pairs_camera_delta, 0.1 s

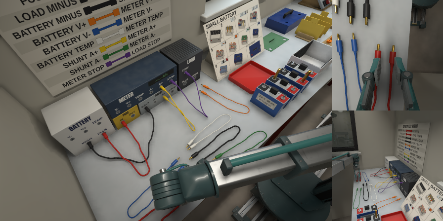R 78 262 597, 33 37 87, 68 55 -49, 25. Base. Camera 700, -6 -60 -80

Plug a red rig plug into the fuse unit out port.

position x=+11 y=+10 z=+2 rotation rx=+0.3 ry=+3.1 rz=+3.6 | base forward=+0 left=+0 turn_left=+0.0
